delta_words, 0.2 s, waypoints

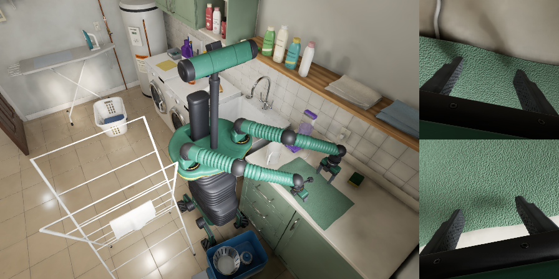R 541 1255 740, 37 90 22, 50 0 -86, 80. L 737 1257 871, 0 100 0, 50 0 -86, 80. Base. Camera 2173, -1 72 70, 100 1 0

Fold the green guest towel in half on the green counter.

R right 7 down 23 tipaway 0 L down 21 near 1 tipaway 0 B500500500
